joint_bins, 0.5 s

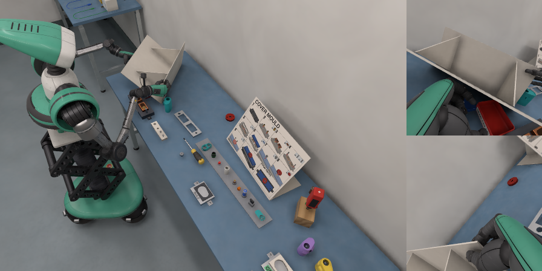R joints 18 12 -37 116 -21 -56 127, 555 9 165, 64 73 -25, 70 -69 -18, 0, tips 15 40 124, 17 51 125, 5 52 124, -12 52 121, -28 51 110. L joints -4 56 8 106 106 -53 9, 461 264 124, -7 -81 -58, -100 8 0, 30, tips 15 -16 124, 15 -78 126, 6 -43 74, -10 -40 66, -21 -39 60. Torso joints 254. Base. Camera 63 -1198 1237, 34 54 -77, 85 -52 1

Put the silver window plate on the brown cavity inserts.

129 128 133 126 141 127 128 0 128 128 128 128 128 128 128 128 128 128 128 128 128 128 128 128 128 128 128 128 128 128 79 128 128 128 128 128 128 128 128 128 128 128 128 128 128 128 128 128 128 128
